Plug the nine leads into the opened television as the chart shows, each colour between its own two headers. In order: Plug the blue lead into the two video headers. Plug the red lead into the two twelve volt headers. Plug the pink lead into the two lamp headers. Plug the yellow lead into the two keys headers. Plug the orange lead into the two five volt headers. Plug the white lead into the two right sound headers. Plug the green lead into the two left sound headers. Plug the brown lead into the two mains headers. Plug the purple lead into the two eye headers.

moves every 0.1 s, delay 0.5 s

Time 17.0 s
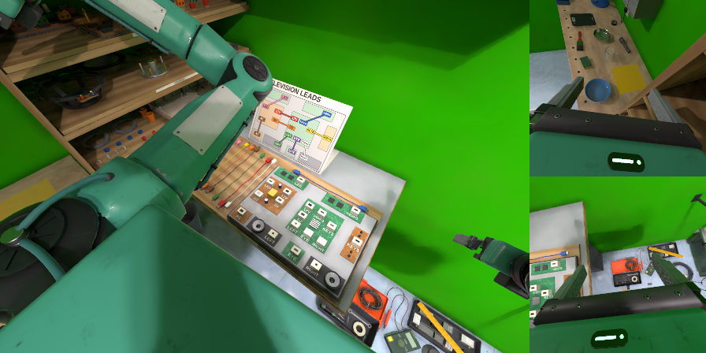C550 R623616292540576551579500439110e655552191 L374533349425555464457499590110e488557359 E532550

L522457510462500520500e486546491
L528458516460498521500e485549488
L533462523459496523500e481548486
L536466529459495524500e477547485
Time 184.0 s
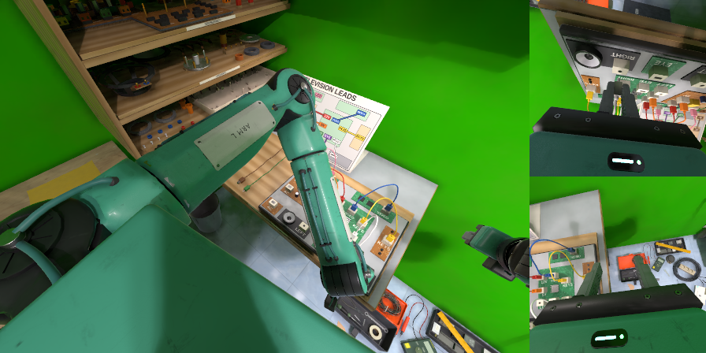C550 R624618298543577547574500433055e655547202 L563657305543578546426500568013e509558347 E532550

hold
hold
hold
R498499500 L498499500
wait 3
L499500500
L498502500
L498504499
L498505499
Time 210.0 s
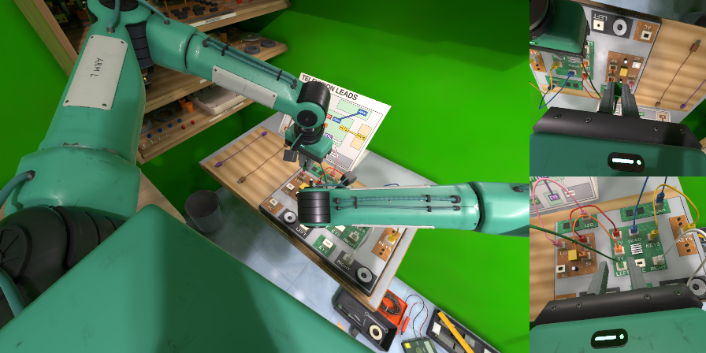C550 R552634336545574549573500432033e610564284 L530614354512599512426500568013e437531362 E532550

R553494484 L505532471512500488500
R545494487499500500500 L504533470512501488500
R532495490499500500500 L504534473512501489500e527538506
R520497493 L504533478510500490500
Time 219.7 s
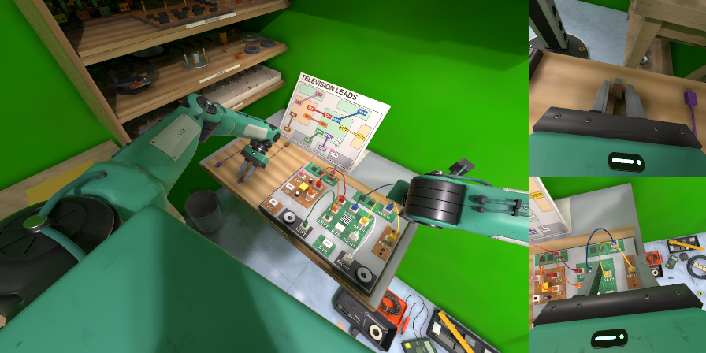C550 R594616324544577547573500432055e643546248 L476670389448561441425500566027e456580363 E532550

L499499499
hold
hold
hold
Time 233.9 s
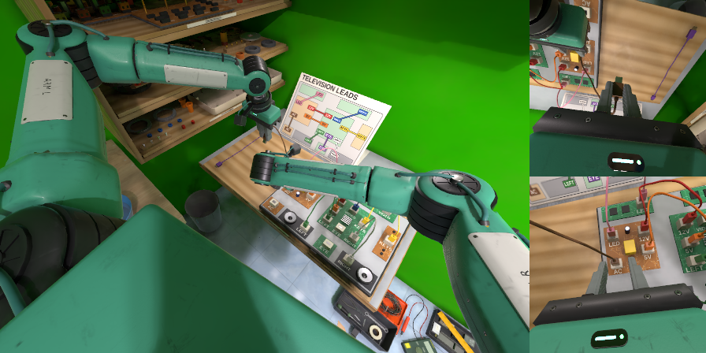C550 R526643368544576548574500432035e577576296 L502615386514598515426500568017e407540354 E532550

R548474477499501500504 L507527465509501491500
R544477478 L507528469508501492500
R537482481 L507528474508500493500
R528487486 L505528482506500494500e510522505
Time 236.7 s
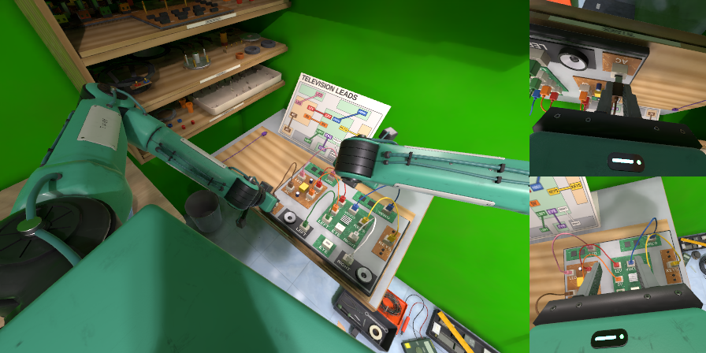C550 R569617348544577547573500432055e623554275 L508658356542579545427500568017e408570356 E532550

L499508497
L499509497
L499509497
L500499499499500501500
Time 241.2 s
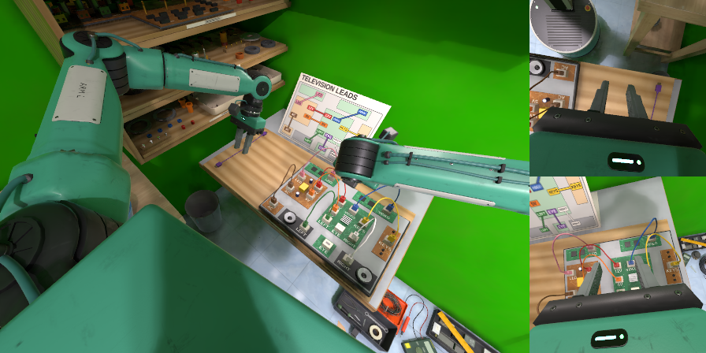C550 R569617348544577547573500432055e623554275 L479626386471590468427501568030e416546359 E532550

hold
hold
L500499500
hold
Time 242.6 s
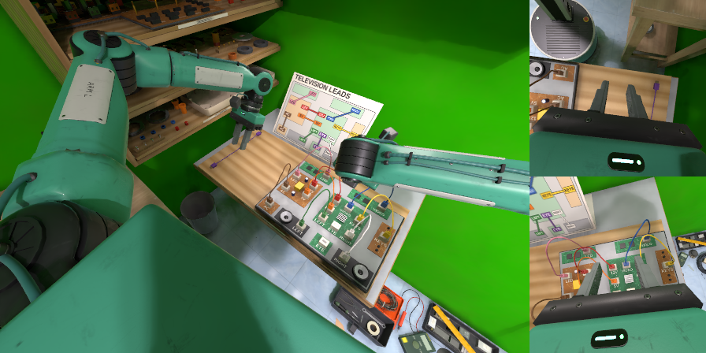C550 R569616348544577547573500432055e623554276 L478625388468587464426500568030e418546359 E532550

hold
hold
hold
hold
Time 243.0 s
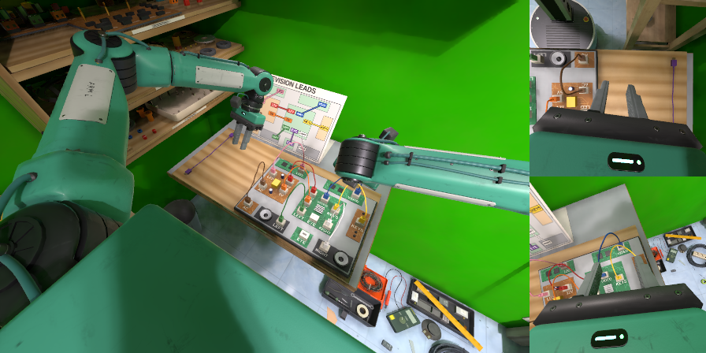C550 R569617348543577547573500432055e621554276 L477624388467587464427500568030e418546360 E532550

hold
hold
hold
hold
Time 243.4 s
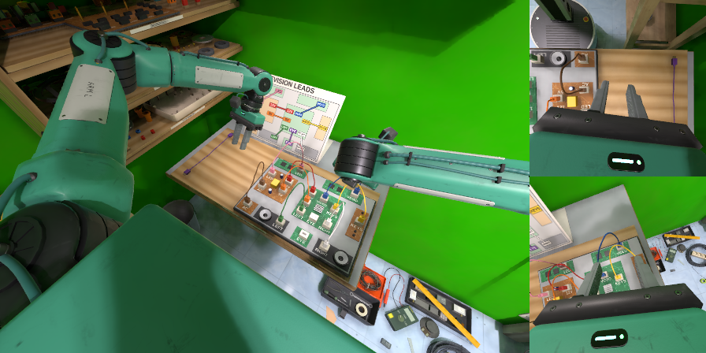C550 R569616348544577547573500432055e623554275 L477625388467587464426500568030e420546361 E532550

L493503500499499501500
L483509501498499502503
L471515503496498503500
L463520505495497504495
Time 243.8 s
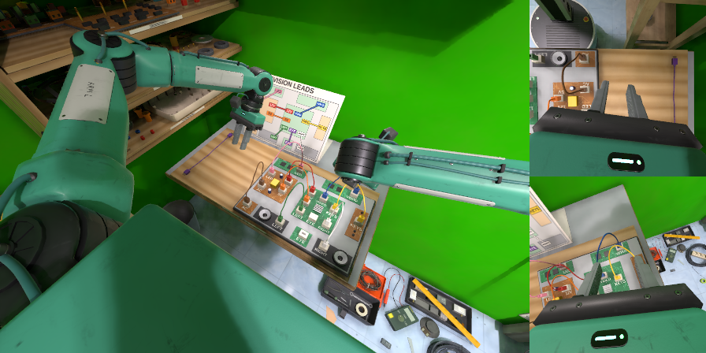C550 R569616348544577547573500432055e623554275 L477625388467587464426500568030e420546361 E532550

L456523507495497504500e493512499
L452525507494497505500
L451525506494497505500
L451526506494497505500
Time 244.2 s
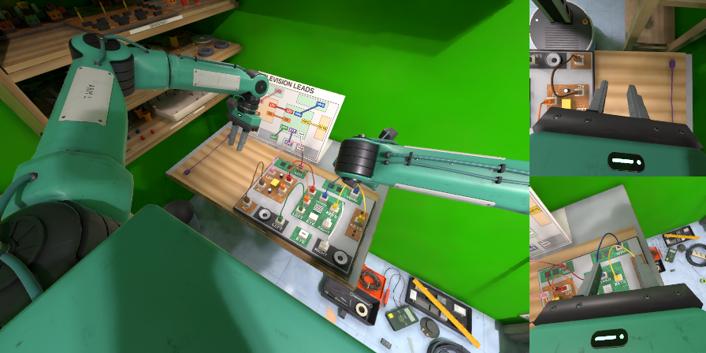C550 R569617348544577547573500432055e623554275 L474627388466586463426500567033e418547361 E532550

L452525507494497505500
L452526507494496506503e506518502
L452526508495496506500e511518504
L454527509495497505495
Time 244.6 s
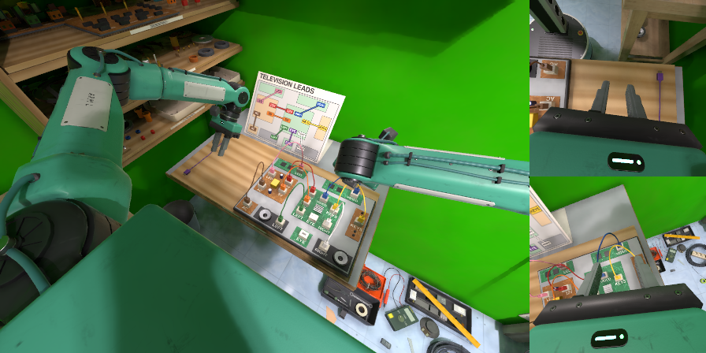C550 R569617348544577547573500432055e623554275 L453638392463580452422501563028e414552359 E532550

L461529507494497505500
L470529504495498505500
L484522501497499503500
L496514499498499502500
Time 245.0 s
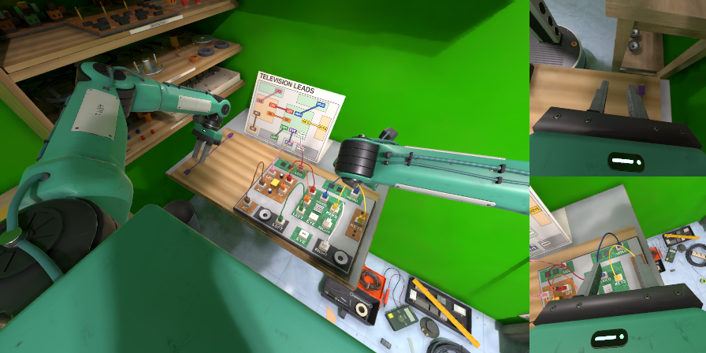C550 R569616348544577547573500432055e623554275 L432650395460571443419501558031e412559359 E532550

L501508498
L502505498500500501500
hold
hold
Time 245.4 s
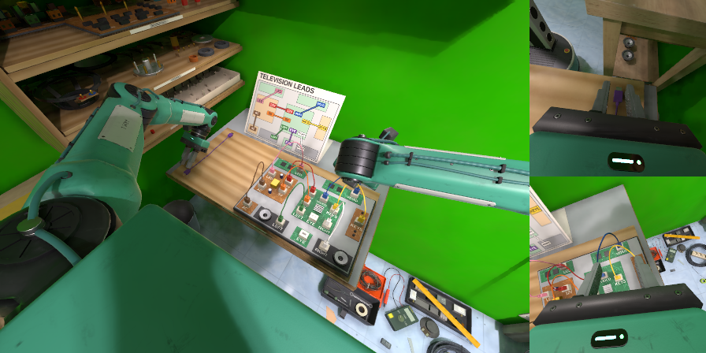C550 R569617348544577547573500432055e623554274 L416663399458563435416500555026e419571360 E532550

L500498499500500500500
hold
hold
hold
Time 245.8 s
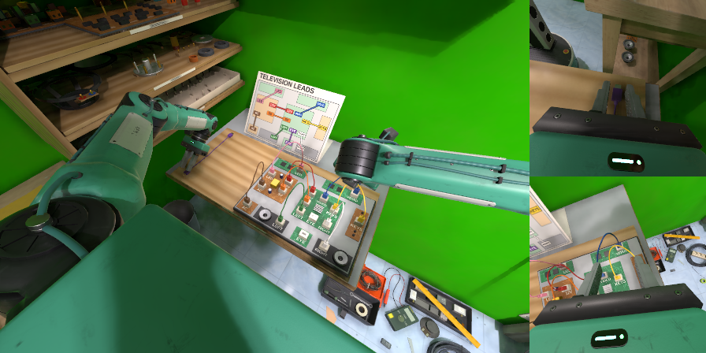C550 R569616348544577547573500432055e623554275 L416667399458562434416500554026e423577360 E532550

hold
L501498498
L501497497
hold
L500498498
hold
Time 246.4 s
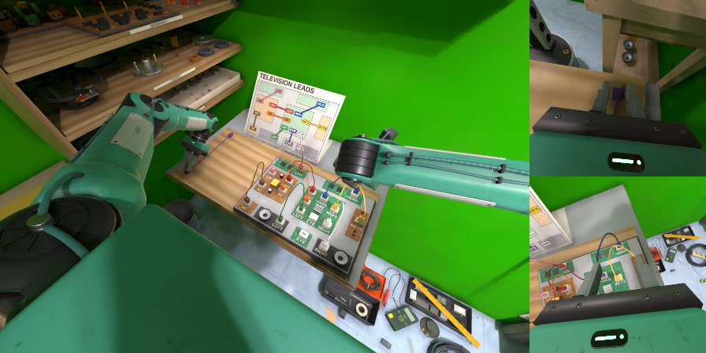C550 R569617348544577547573500432055e623554275 L416667399458562434416500554026e423578360 E532550

hold
L500499499
L499501500
L499502501
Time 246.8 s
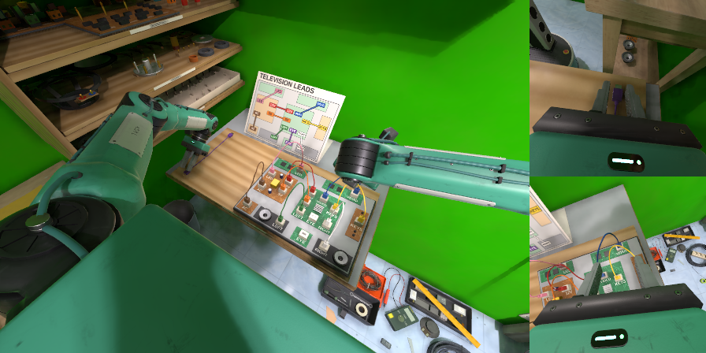C550 R569616348544577547573500432055e623554275 L416666399458562434416500554026e423577360 E532550

L499503500
L500504499
L500504498
L500504498
L500504499
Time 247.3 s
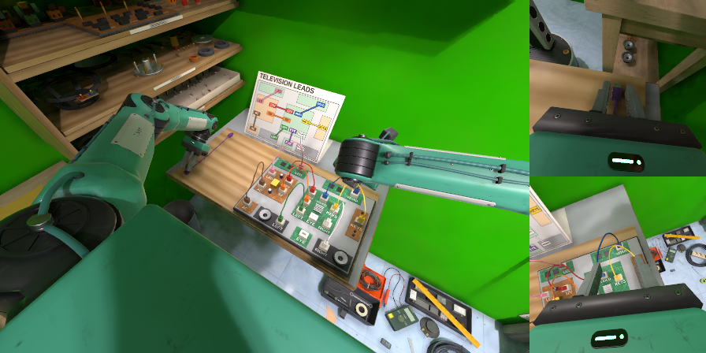C550 R569616348544577547573500432055e623554275 L416667399458562434416500554026e424578360 E532550

L501504498
L501504498
L500504498
hold
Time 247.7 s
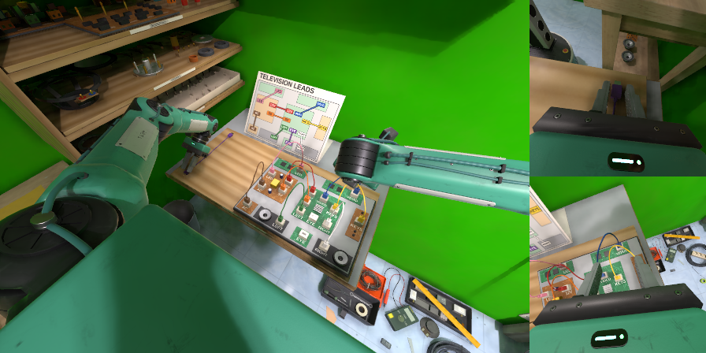C550 R569617348544577547573500432055e623554274 L416669399458562433416500554026e426581360 E532550

L500498498
hold
hold
hold
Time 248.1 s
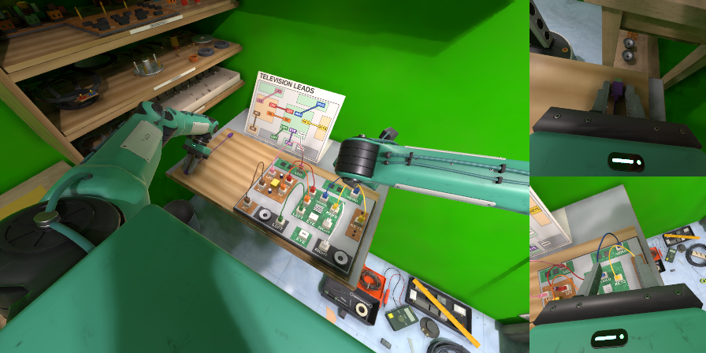C550 R569617348544577547573500432055e623554275 L416672400458561433416500554026e427583360 E532550

hold
hold
L500498498500500500474
hold
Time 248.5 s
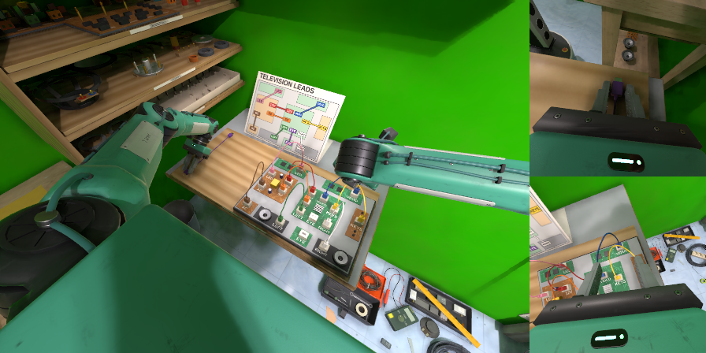C550 R569617348544577547573500432055e623554275 L416672400458561433416500554026e428584360 E532550

hold
hold
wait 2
L501492498
L501485498
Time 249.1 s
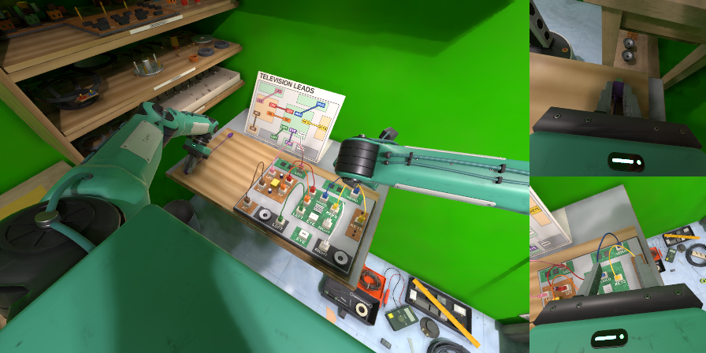C550 R569616348544577547573500432055e623554275 L416672400458561433416500554018e428584360 E532550

L501478498502500499500
L502473499505499497500
L506467505509499494500
L513463512513500491500
L520460522518500488500e475465494
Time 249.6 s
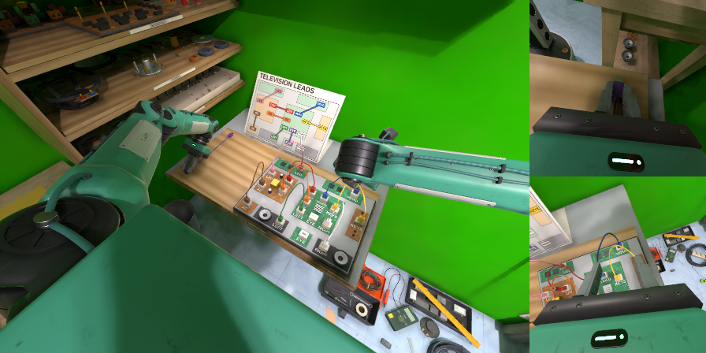C550 R569617348544577547573500432055e623554274 L416670400457561434416500554017e427583360 E532550

L526460531521500486500e481469494
L531463537521500487500
L533468538519499488500
L536471540517499489500
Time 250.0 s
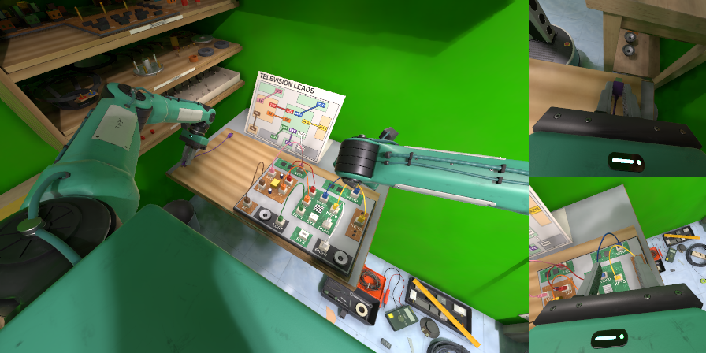C550 R569616348544577547573500432055e623554274 L418658402462570440416500554017e416571359 E532550

L538473541517500489500e516491508
L539473541516500490500
L537472539515500491500
L530473532513500492500
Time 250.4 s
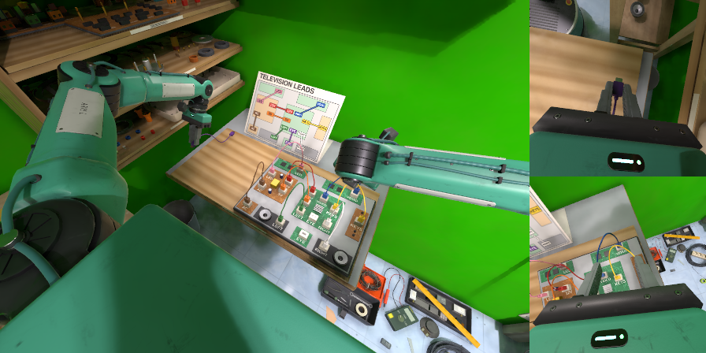C550 R569617348544577547573500432055e623554275 L429643416477591464416500554017e407558356 E532550

L522473525510500494500
L513471515506500496500
L507470506503500498500e508489502
L503469501502500499500e504487500
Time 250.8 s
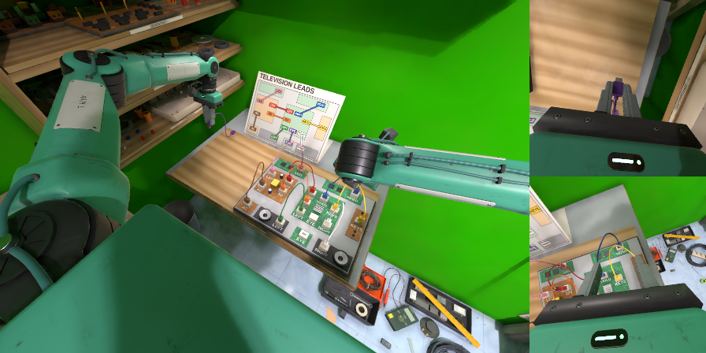C550 R569617348544577547573500432055e623554274 L445631434492599487415500553017e411553358 E532550

L502467498e503487499
L503465493
L507460488
L511451483
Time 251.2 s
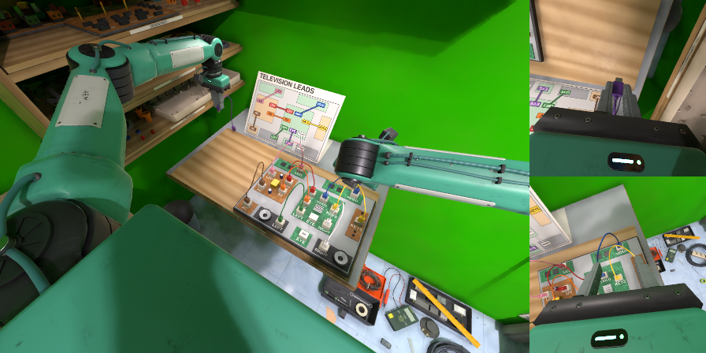C550 R569617348544577547573500432055e623554274 L453620444500600499415501553017e415551360 E532550

L514443479
L517440474e499476495
L519440470e500475494
L523443465e501478495
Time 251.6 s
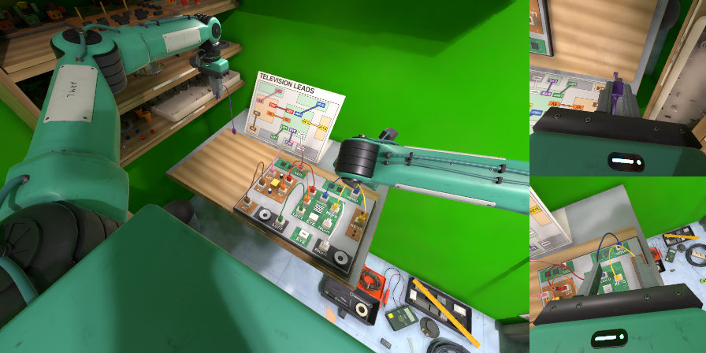C550 R569617348544577547573500432055e623554274 L455606443500600500415500553017e414544359 E532550

L527449461e501481495
L531462455e500484495
L534476451e499488495
L535488449
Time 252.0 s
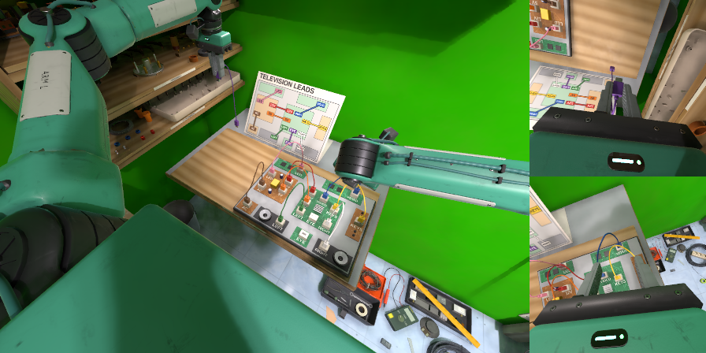C550 R569617348544577547573500432055e623554274 L461582434500600501415500553017e411536355 E532550

L535495449
L534500448
L535501447e506494501
L536500447e511489501
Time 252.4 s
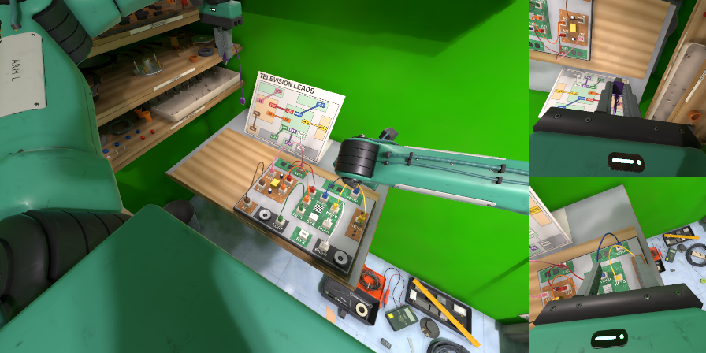C550 R569617348544577547573500432055e623554275 L473563418500600501415500553017e409527352 E532550

R499499497 L537500448
R493500494500499500500 L536499449
R485500491500497500500 L535499450
R474500486500496500500 L534500450e524487504
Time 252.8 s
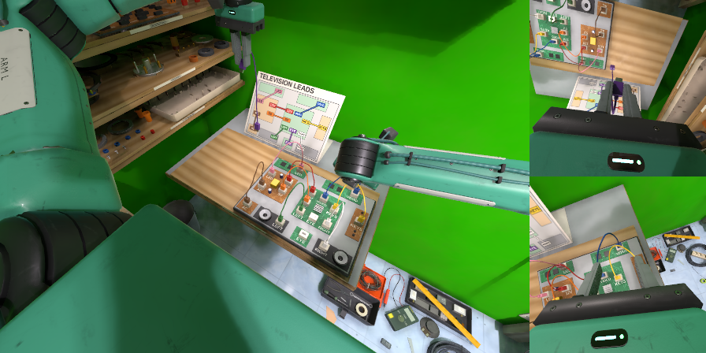C550 R569617348544577547573500432055e623554275 L487561396500600501415500553017e408525351 E532550

R465500480500495500500 L533501451e526485503
R459502476501494500500 L534500450e530485503
R457503475501493500500 L536499450e534485503
R459503477500493500500 L534498453e535485501
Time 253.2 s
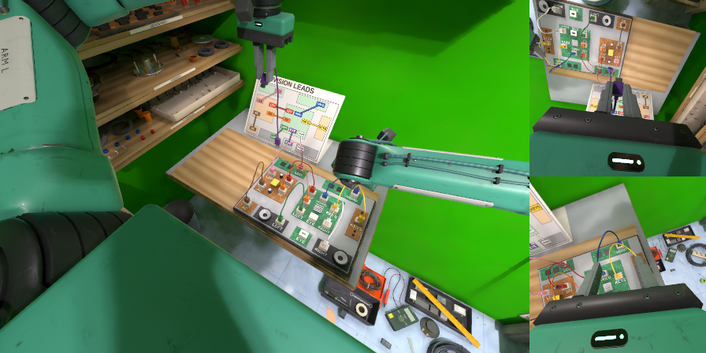C550 R567617347543577547574500433055e622554275 L502561375500600501415500553017e412521351 E532550

R465501480500495500500 L530498457e533486500
R476500486500497500500 L526499463e529489499
R486500491500498500500 L522500468e527491499
R492500494 L518500473e523493499
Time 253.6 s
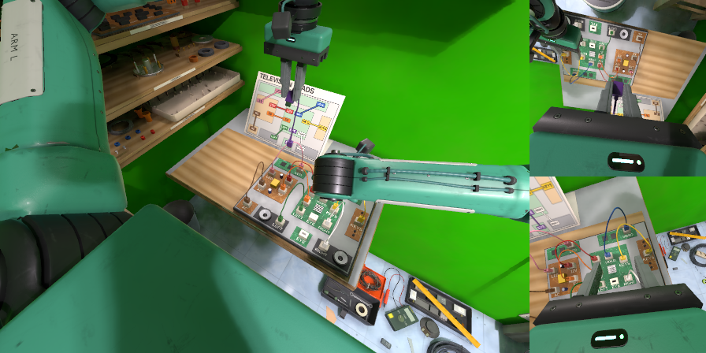C550 R552618339539576551579500439055e617555280 L517561355500600501415500553017e422514352 E532550

R495499496500499500500 L514499478e519494499
L511499483e515496499
L508499487
L504499492
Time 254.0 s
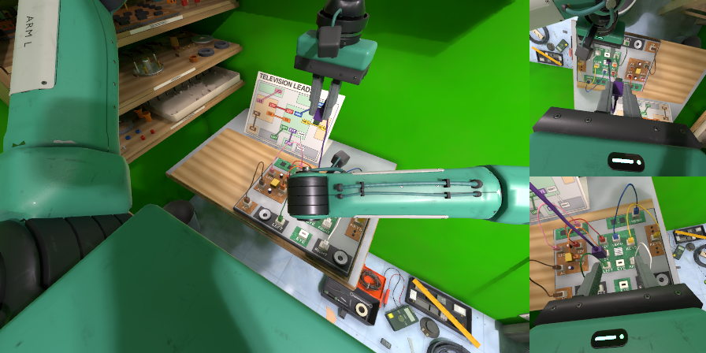C550 R538618332536576554583500445055e608557286 L529561338500600500415500553017e436508352 E532550

R500499499
hold
hold
hold
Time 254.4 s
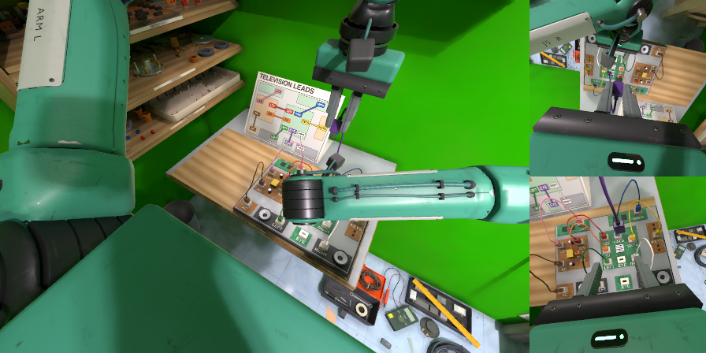C550 R536619331535576554584500446055e606557287 L534561330500600500415500553017e443505351 E532550

hold
L500500498
hold
hold
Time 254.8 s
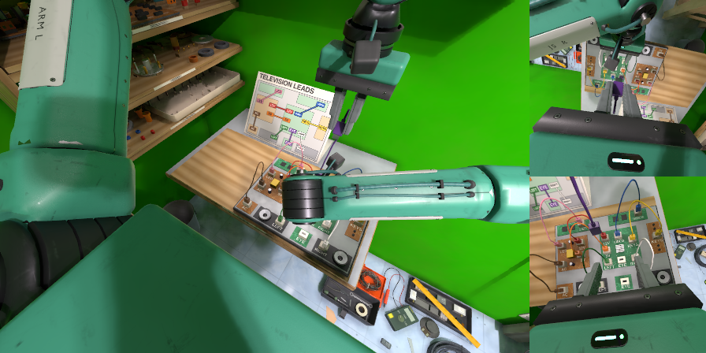C550 R536619331535576554584500446055e606557287 L535561329500600500415500553017e445504351 E532550

hold
hold
hold
hold
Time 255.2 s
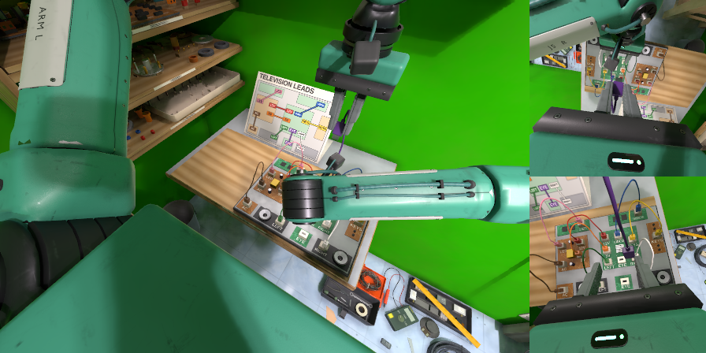C550 R536619331535576554584500446055e606557287 L535561329500600500415500553017e445504351 E532550

hold
R500499498
hold
hold
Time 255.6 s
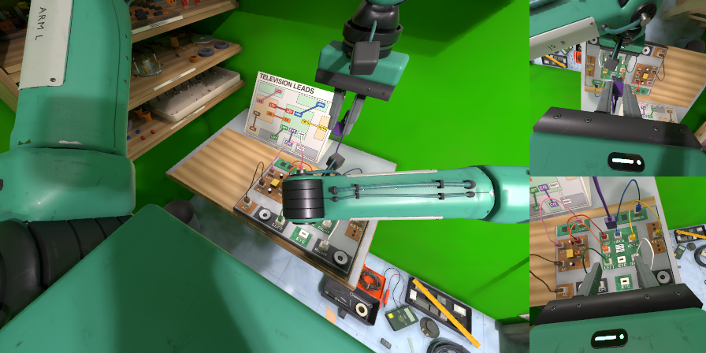C550 R536619331535576554584500446055e606557287 L535561329500600500415500553017e445504351 E532550

hold
hold
hold
hold
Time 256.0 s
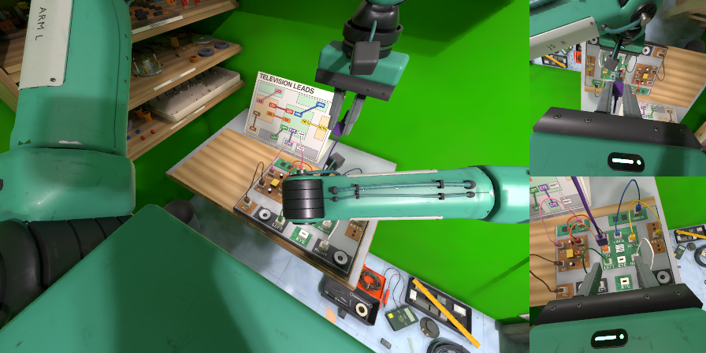C550 R536619331535576554584500446055e606557287 L535561329500600500415500553017e445504351 E532550

hold
hold
hold
hold
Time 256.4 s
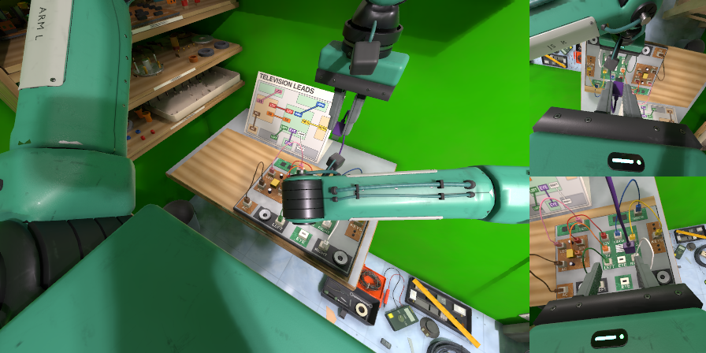C550 R536619331535576554584500446055e606557287 L535561329500600500415500553017e445504351 E532550

hold
hold
hold
hold
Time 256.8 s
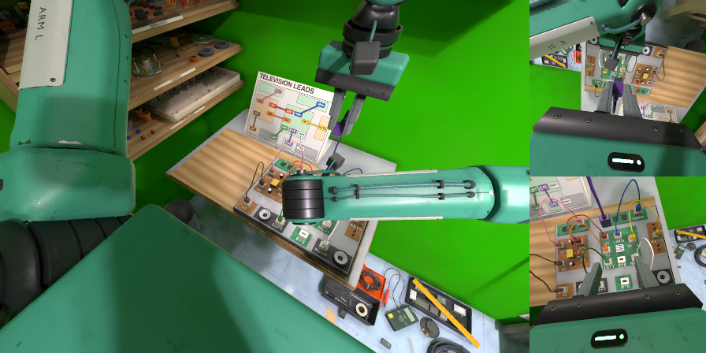C550 R536619331535576554584500446055e606557287 L535561329500600500415500553017e445504351 E532550

hold
hold
hold
hold
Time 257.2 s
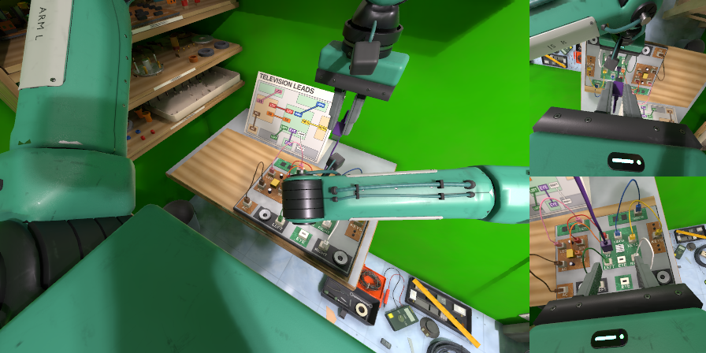C550 R536619331535576554584500446055e606557287 L535561329500600500415500553017e445504351 E532550

hold
hold
hold
hold
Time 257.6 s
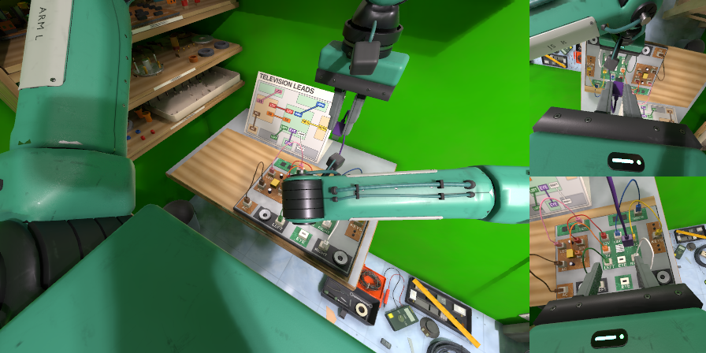C550 R536619331535576554584500446055e606557287 L535561329500600500415500553017e445504351 E532550

hold
hold
hold
hold
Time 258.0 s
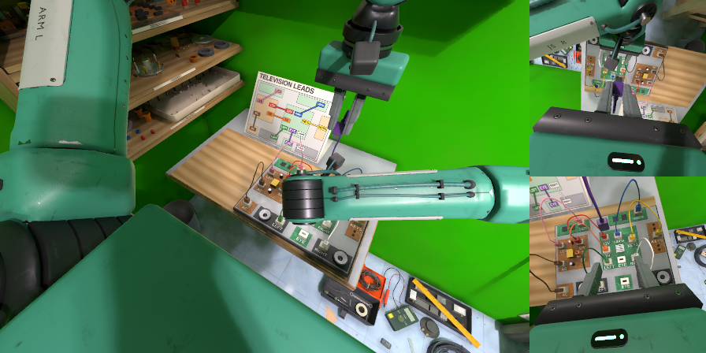C550 R536619331535576554584500446055e606557287 L535561329500600500415500553017e445504351 E532550

hold
hold
hold
hold
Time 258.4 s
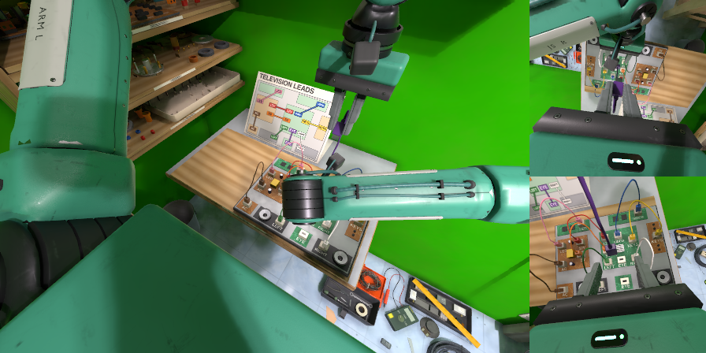C550 R536619331535576554584500446055e606557287 L535561329500600500415500553017e445504351 E532550

hold
R506499505500500500503
R512499512500500500492
R517499518
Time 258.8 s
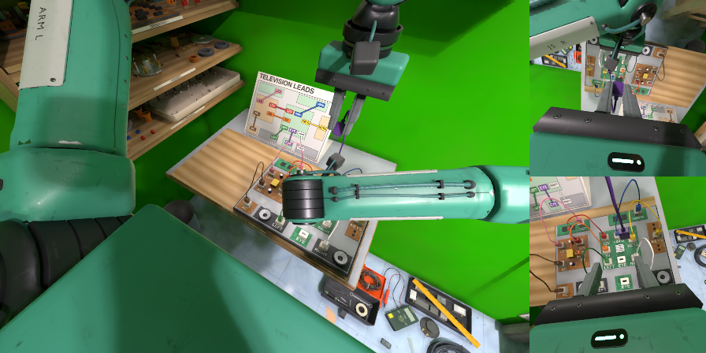C550 R536619331535576554584500446055e606557287 L535561329500600500415500553017e445504351 E532550

R519500521500500501487
R516500519
R511499514
R506498507 L500499498
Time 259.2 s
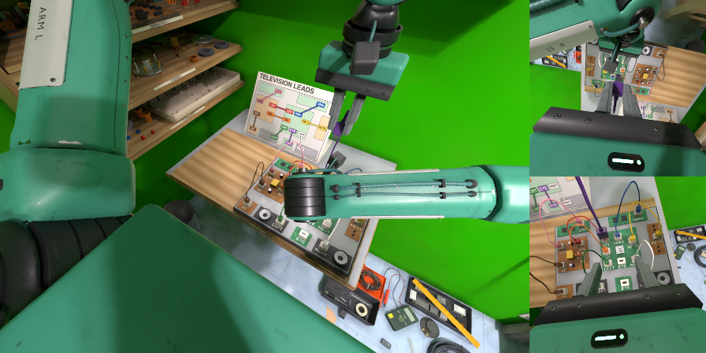C550 R537619332535576554584500446056e607557287 L535561329500600500415500553017e445504351 E532550

hold
hold
R500499498501500500460
hold
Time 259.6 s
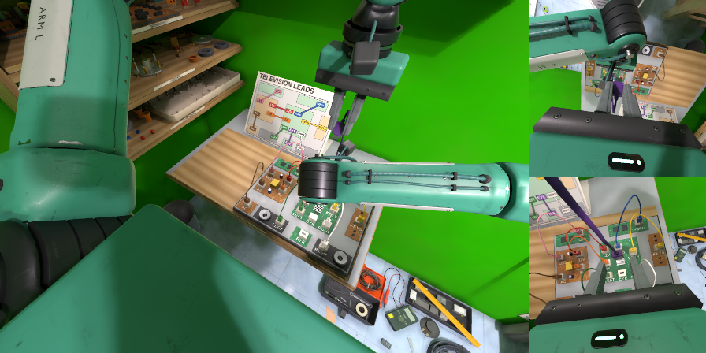C550 R544619341535577554584500446040e611557284 L535561329500600500415500553017e444504351 E532550

hold
hold
hold
hold
